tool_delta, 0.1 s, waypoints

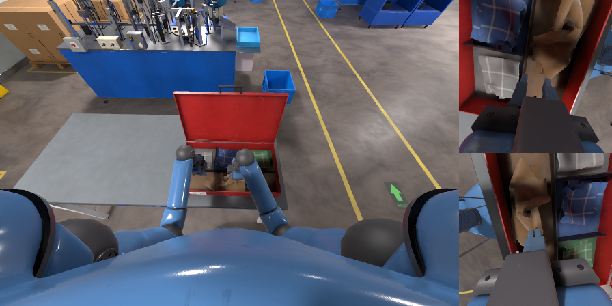R 22 746 327, -17 98 10, -4 -11 99, 2. L -139 764 361, 21 97 10, -2 11 -99, 33. Base. Head 0 58. Camera 1671, 0 85 53, 100 0 0

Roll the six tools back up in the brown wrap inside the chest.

R500501500501499500498 L500500500500500498500 B500500500
